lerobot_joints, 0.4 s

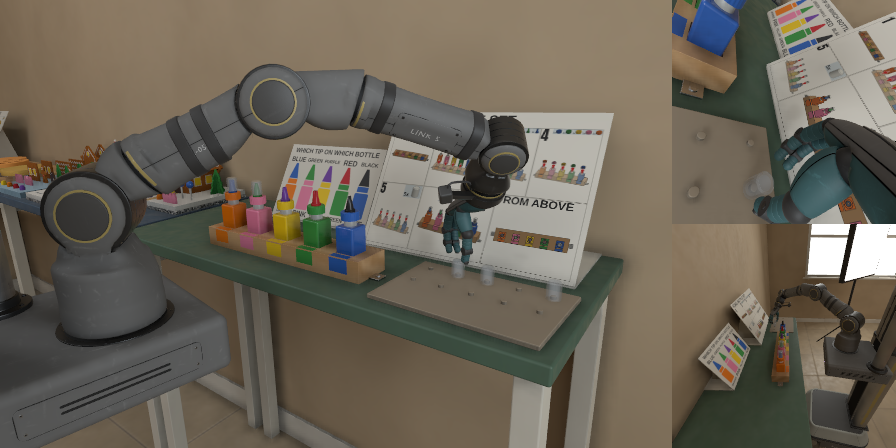R joints 32 56 -3 54 41 76 -104, 553 -205 51, 0 0 -100, 54 84 0, 39, tips 13 13 104, 20 65 105, 5 65 105. Torso joints 509. Base. Camera -98 -661 329, 62 74 -28, 76 -65 -4
{"j1.pos": 32.4, "j2.pos": 55.6, "j3.pos": -3.3, "j4.pos": 53.8, "j5.pos": 41.3, "j6.pos": 76.2, "j7.pos": -104.2, "grip.pos": 49, "thumb_x.pos": 12.7, "thumb_y.pos": 13.3, "thumb_z.pos": 104.5, "index_x.pos": 19.9, "index_y.pos": 65.3, "index_z.pos": 105.1, "middle_x.pos": 5.2, "middle_y.pos": 65.2, "middle_z.pos": 105.4, "t1.pos": 509.0, "forward.pos": 0.0, "left.pos": 0.0, "turn_left.pos": 0.0}

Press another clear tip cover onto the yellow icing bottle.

{"j1.pos": 32.6, "j2.pos": 57.6, "j3.pos": -2.8, "j4.pos": 54.9, "j5.pos": 41.5, "j6.pos": 73.7, "j7.pos": -106.0, "grip.pos": 33, "thumb_x.pos": 12.8, "thumb_y.pos": 19.4, "thumb_z.pos": 104.5, "index_x.pos": 19.9, "index_y.pos": 60.3, "index_z.pos": 105.1, "middle_x.pos": 5.2, "middle_y.pos": 58.8, "middle_z.pos": 105.4, "t1.pos": 509.0, "forward.pos": 0.0, "left.pos": -0.3, "turn_left.pos": 0.0}
